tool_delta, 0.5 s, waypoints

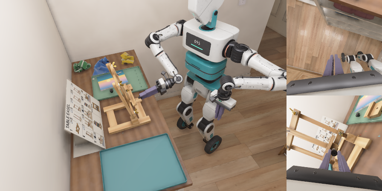R -86 906 946, -93 24 -29, 14 94 31, 26. L 358 933 760, 0 100 0, -63 0 77, 6. Base. Camera 1042, -6 69 72, 100 9 0

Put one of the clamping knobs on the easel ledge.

R494497517502500494497 L500500500500500500502 B500500500
